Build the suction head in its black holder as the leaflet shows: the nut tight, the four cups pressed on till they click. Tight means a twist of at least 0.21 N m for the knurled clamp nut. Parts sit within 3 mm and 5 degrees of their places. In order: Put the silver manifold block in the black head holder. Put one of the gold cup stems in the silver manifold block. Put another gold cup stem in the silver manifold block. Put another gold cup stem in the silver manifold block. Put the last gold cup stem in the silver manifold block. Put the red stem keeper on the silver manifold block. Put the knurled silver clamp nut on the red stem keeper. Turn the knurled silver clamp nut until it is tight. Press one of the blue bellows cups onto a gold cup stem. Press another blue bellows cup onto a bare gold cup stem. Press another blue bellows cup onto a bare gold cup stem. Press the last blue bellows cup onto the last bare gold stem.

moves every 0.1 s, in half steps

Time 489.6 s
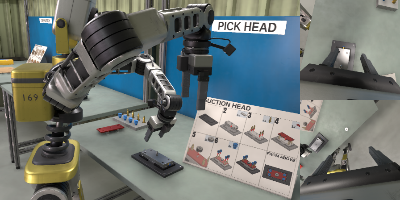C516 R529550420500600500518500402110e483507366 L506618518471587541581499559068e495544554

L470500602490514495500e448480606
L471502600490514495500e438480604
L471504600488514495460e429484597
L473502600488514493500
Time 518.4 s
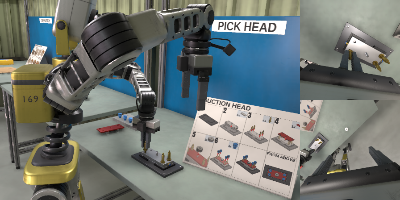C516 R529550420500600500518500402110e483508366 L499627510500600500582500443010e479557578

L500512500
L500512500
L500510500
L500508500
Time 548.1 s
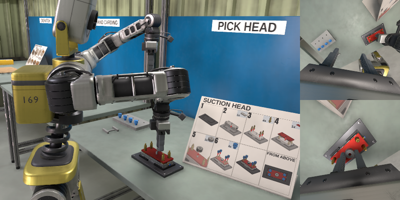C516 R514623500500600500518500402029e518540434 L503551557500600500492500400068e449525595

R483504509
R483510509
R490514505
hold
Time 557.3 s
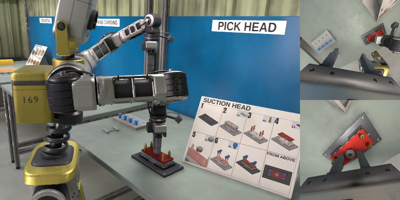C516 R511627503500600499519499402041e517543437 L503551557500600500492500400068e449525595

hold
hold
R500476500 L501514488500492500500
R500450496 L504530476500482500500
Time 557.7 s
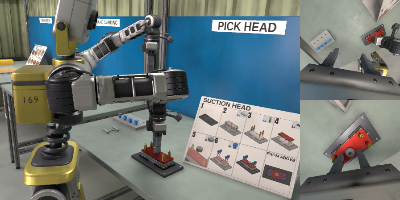C516 R511623503500600499519499402041e517542437 L503553556500600500496500400068e450526595

R506430476 L507546462500472500500
R510420453 L508556452500466500500
R515420431 L508560446500464500500
R518428419 L508560446500462500474
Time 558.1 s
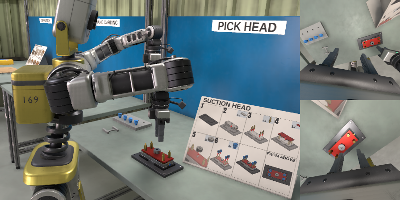C516 R513607491500600499519499402041e518532426 L505564546500600501521500402067e454527594

R518434415 L508562448500462500500
R518434415 L508562448498462498500e529504486
R518434415 L506562448498462500500
R520434415 L508560448500462500500
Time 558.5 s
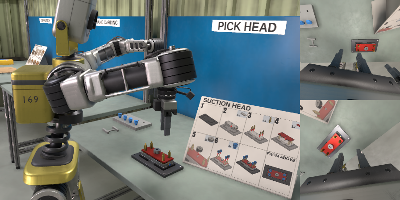C516 R517593473500600499519499402041e516524405 L506578535500600500547500412042e460529591

R520434415e466472413 L508562448500462500500
R518434415e460472417 L508562448498462500500
R518434415 L506562448498462500500
R518434415 L508560448500462498500
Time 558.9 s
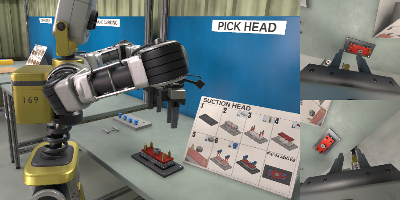C516 R521578455500600500519499402041e507519387 L508591523500600500570500429042e470532586

R520434415 L508562448500462498500
R520434415500500500500 L508560448500462500500
R520434415 L508560448500462500500e543518461
R520432415 L508562448500462500500e541518459
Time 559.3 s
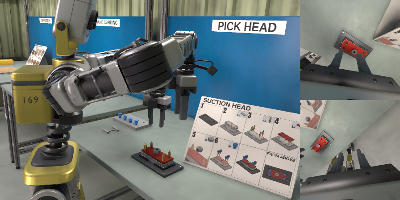C516 R525564437500600500519500402041e498519373 L510604512500600501587500451042e479536578

R518434417 L508562448498462500500
R518438421 L508560450498464498500
R515450435 L507552462500472498500
R511464455e481494487 L504540474500482500500
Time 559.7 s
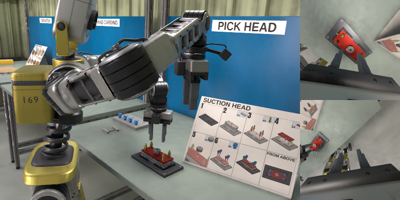C516 R528552422500600500519500402041e491520365 L511616503500600501596500473042e487542569

R506480476 L501522488
L500508498
hold
L500500500500498500500
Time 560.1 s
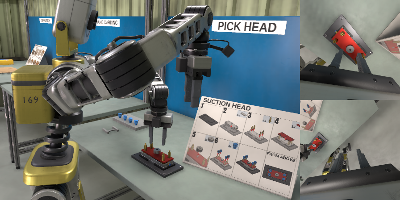C516 R529550420500600500519500402041e489519364 L511618502500600500597500475042e488544568

hold
hold
L500512502
L502526502
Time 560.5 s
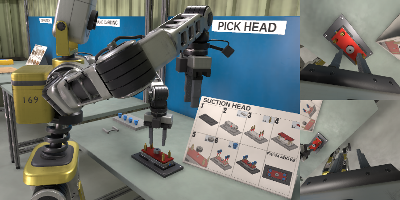C516 R529551420500600500519500402041e489519365 L511620502500600500597500475042e488545567

L502534502
L502534502
L500532502
L500526500
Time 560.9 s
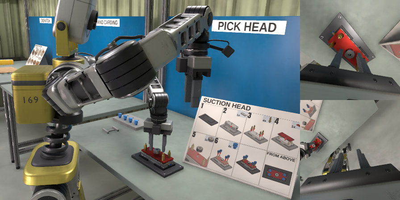C516 R529551420500600500519500402041e489519365 L511627503500600500597500475042e488549567

L500514500
hold
hold
L500500500
L500500500500494500496
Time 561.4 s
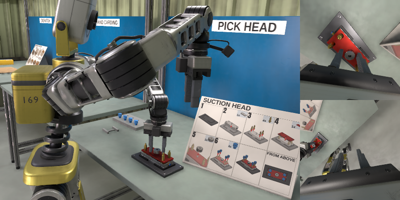C516 R529551420500600500519500402041e489519365 L511628503500600500597500475042e488550567

L500500500500458500500
L500500500500420500500
L500500500500402500500
L500500500500398500500e498504504
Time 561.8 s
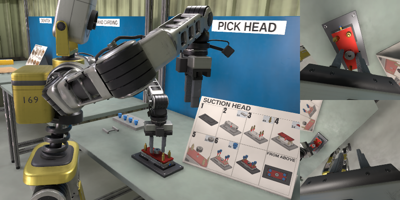C516 R529551420500600500519500402041e489519365 L511628503500600500599500514038e488551567

L500500500500396500500
L500500500500396500500
L500500500500396500500
L500500500500398498500
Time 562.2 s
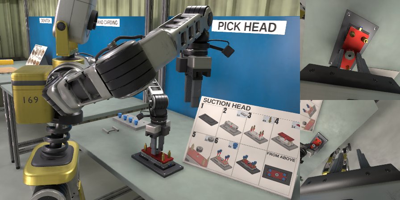C516 R529551420500600500519500402041e489519365 L511628503500600500554500584038e487553568

L500500500500398498500
L500500500500396500500e498508502
L500500500500396500500
L500500500500398500500
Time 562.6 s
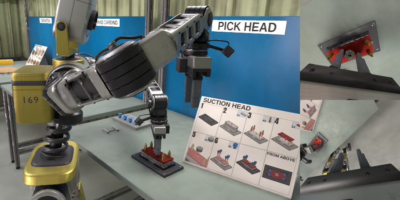C516 R529551420500600500519500402041e489519365 L512628503500600500481500598038e487555568

L500502500500398500500
L500500500500396500500
L500500500500396500500e498506502
L500500500500396500500
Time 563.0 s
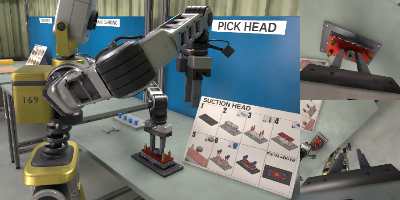C516 R529550420500600500519500402041e489519365 L511628503500600500419500559038e486558568

L500500500500398500500
L500500500500404500500
L500500500500438500500
hold
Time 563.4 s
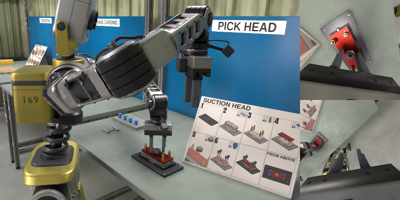C516 R529551420500600500519500402041e489519365 L512628503500600500400500499038e485561569

hold
hold
L500500500500500500462
hold
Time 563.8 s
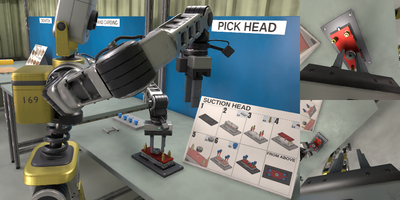C516 R529551420500600500519500402041e489519365 L511628503500600500400500497029e485561569

hold
hold
L502500500500526500500
L502500500500570500500
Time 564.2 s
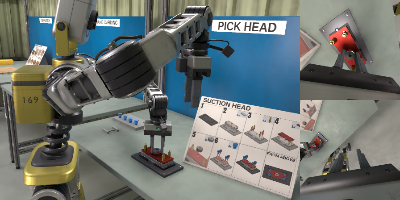C516 R529550420500600500519500402041e489519365 L511628503500600500401500511029e485561568

L500500500500600500500
L500500500500610500500e506480496
L500500500500612500500
L500500500500614500500
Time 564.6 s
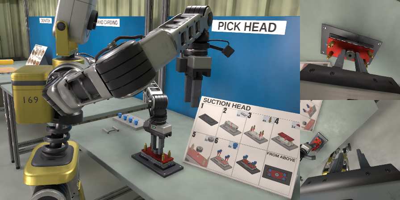C516 R529551420500600500519500402041e489519365 L511628503501600500439500579029e486557568

L500500500500614500500
L500500500500612500500
L500500500500612500500
L500500500500612500500e504480498
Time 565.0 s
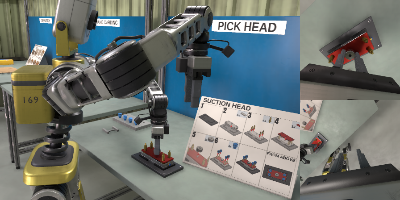C516 R529551420500600500519500402041e489519365 L511628503500600500517500598029e487555568

L500500502500612500500
L500500502502612500500
L500500502502612500500
L500500502500614500500
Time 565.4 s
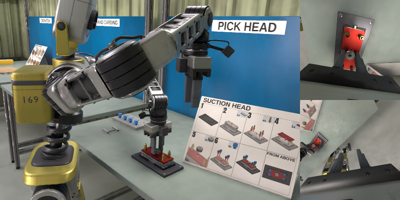C516 R529551420500600500519500402041e489519364 L511628502500600500584500554029e487552567

L500500502500614500500
L500500502502612500500
L502500502502612500500e504482496
L502500502500612500500
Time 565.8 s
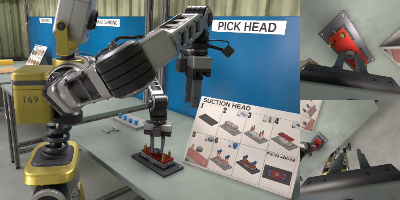C516 R529550420500600500519500402041e489519364 L511628502500600500597500474029e488550567

L502500502500612500500
L502500502500612498500
L502500502500614498500
L502500502500614500500
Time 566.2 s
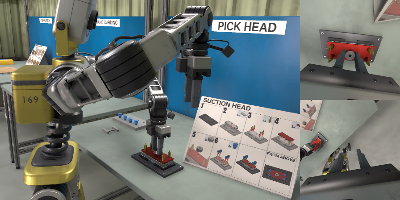C516 R529551420500600500519500402041e489519364 L511628503500600500546500411029e488548566

L502500502500612500500
L502500500500612498500e505486492
L502500500500612498500
L502500500500612500500
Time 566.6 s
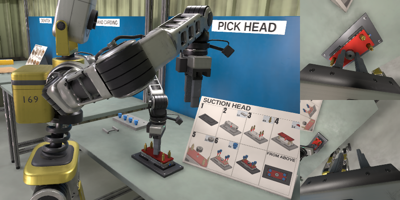C516 R529551420500600500519500402041e489519364 L511628503500600500467500406029e489546566

L502500500500612500500
L502500500500614500500
L502500500500588500500
L502500500500544500500
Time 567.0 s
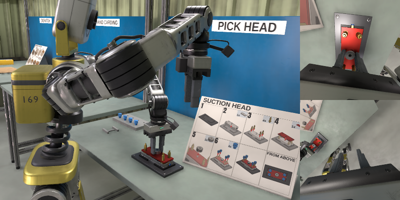C516 R529551420500600500519500402041e489519364 L511628503500600500414500449029e489545565

hold
hold
L502500500500500500514
L502500500500500500509
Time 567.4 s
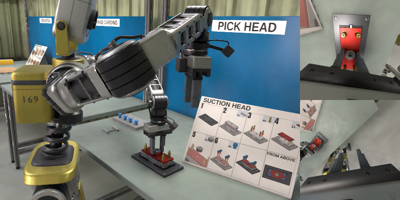C516 R529551420500600500519500402041e489519364 L512628503500600500413500451043e489545565

hold
hold
L498500500500492500500
L498502500500454500500
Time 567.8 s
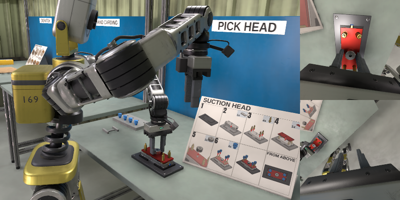C516 R529551420500600500519500402041e489519364 L512628503500600500414500449038e489545565

L500500500500412500500e500502502
L500500500500390500500
L500500500500388500500
L500500500500388500500
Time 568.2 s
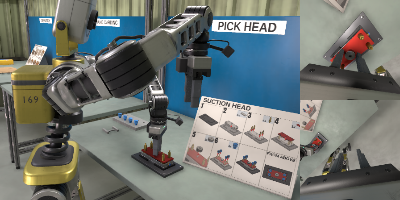C516 R529551420500600500519500402041e489519364 L511628503500600500478500402038e489546566

L500500500500388500500
L500500500500388500500e500502500
L500500500500388500500
L500500500500388500500
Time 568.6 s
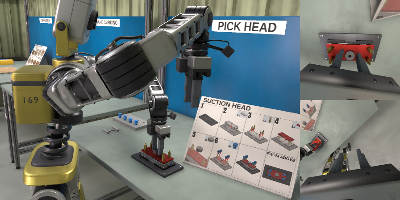C516 R529551420500600500519500402041e489519365 L512628503500600500557500418038e489547566

L500500500500386500500
L500500500500386500500
L500500500500388500500
L500502500500388500500
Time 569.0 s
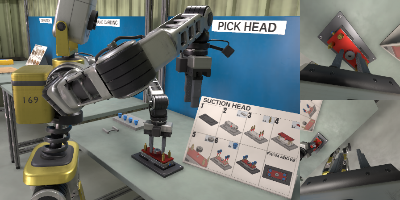C516 R529550420500600500519500402041e489519365 L511628503500600500599500487038e488550567

L500500500500388498500
L500500500500388500500e498502504
L500500500500388500500
L500500500500388500500
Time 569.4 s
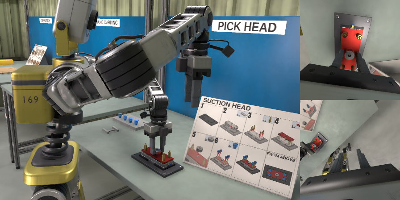C516 R529551420500600500519500402041e489519365 L511628503500600500577500564038e488551567

L500500500500388500500
L500500500500388500500
L500500500500386500500
L500500500500386500500
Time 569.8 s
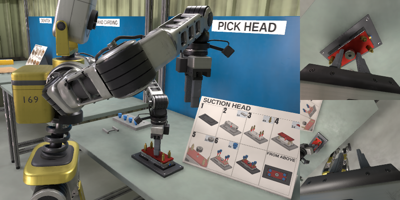C516 R529551420500600500519500402041e489519364 L512628503500600500504500600038e487555568

L500500500500388500500e498508502
L500500500500388500500
L500500500500388500500
L500500500500388500500
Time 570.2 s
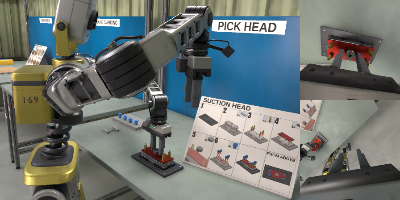C516 R529551420500600500519500402041e489519365 L512628503500600500429500571038e486557568

L500500500500388500500
L500500500500388500500e498512498
L500502500500394500500
L500500500500434500500
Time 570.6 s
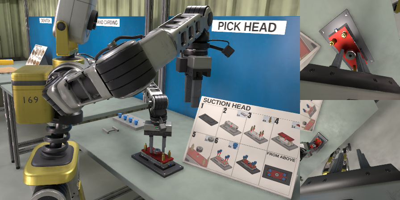C516 R529550420500600500519500402041e489519365 L512628503500600500400500502038e485560569

L500500500500476500500
L500500500500496500500
hold
L500500500500500500462
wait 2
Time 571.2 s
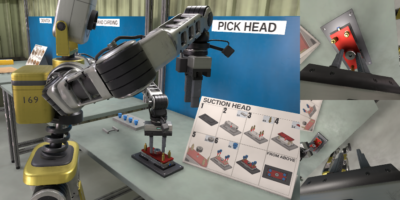C516 R529551420500600500519500402041e489519365 L512628503500600500400500497038e485561569

hold
hold
hold
L502500500500508500500
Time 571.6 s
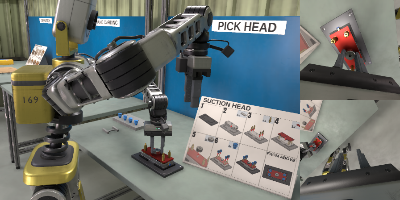C516 R529551420500600500519500402041e489519365 L511628503500600500400500497029e485561569

L502500500500546500500
L502500500500588500500
L500500500500608500500
L500500500500612500500e506480496
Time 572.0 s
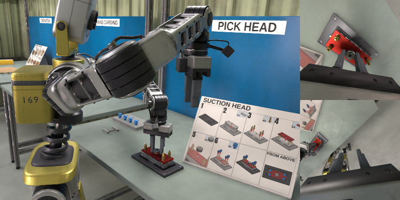C516 R529551420500600500519500402041e489519365 L511628503500600500408500539029e485559569

L500500500500612500500
L500500500500612500500
L500500500502612500500
L500500500500614500500
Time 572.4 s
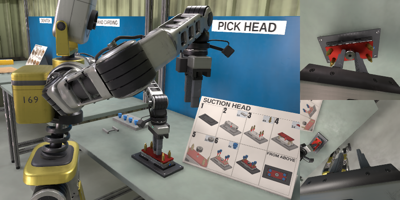C516 R529551420500600500519500402041e489519365 L511628503500600500476500597029e486556568

L500500502500614500500e504484496
L500500502500612500500
L500500502500612500500
L500500502500612500500
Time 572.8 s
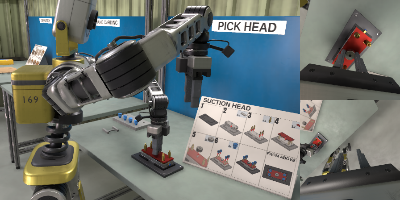C516 R529551420500600500519500402041e489519364 L511628502500600500555500583029e487553568

L500500502500612500500
L500500502500612498500e504486494
L500500502500614498500
L500500502500614500500
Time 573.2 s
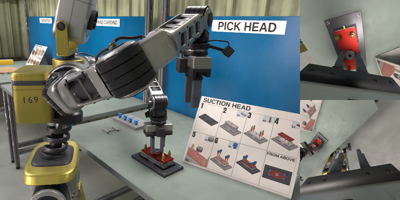C516 R529551420500600500519500402041e489519365 L511629502500600499599500515029e488551567

L500500502502612500500
L502500502502612498500
L502500502500612500500e502486498
L502500502500612500500
